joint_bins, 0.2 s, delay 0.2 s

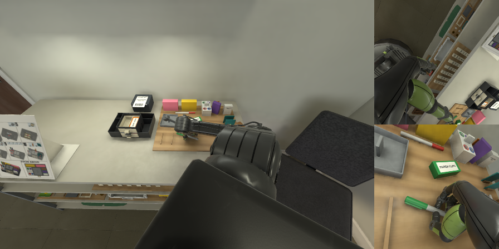R joints -18 52 1 117 17 -98 107, 309 -470 7, 5 8 -100, 4 -100 -7, 0, tips 18 35 106, 20 55 107, 6 45 63, -10 43 56, -22 42 51. L joints 53 77 -61 121 96 -51 137, 427 191 206, 28 -93 -24, -11 -28 95, 96, tips 15 12 123, 21 -106 124, 4 -106 125, -13 -107 122, -28 -104 102. Torso joints 452. Base. Head -58 47. Camera 63 -68 621, 36 -58 -73, -85 -53 0

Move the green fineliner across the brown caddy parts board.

128 128 128 128 128 128 128 10 128 124 128 128 132 129 128 128 128 128 128 128 128 128 128 128 128 128 128 128 128 128 255 128 128 128 128 128 128 128 128 128 128 128 128 128 128 128 128 128 128 128 128 128
